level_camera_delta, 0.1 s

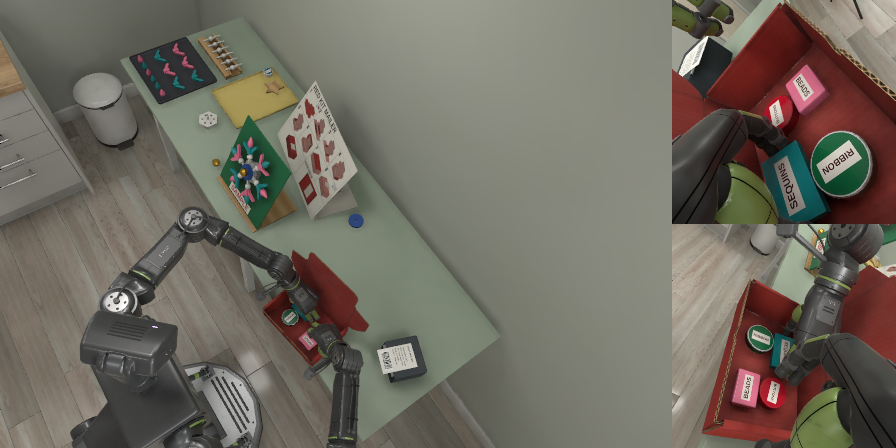R 93 1462 358, 0 100 0, -46 0 89, 60, tips 15 9 124, 24 85 125, 7 85 125, -10 40 66, -22 39 59. L 45 1571 507, 10 99 10, -69 0 72, 71, tips 16 -4 124, 24 -90 126, 7 -90 125, -10 -43 56, -22 -42 51. Base. Camera 2444, 9 88 47, 100 -10 0

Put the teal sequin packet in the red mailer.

R500500500500500500501t500500500i500500500m500501500r500500500l500500500 L500500500500500500504t500503500i500497500m500497500r500500500l501501500 B500500500
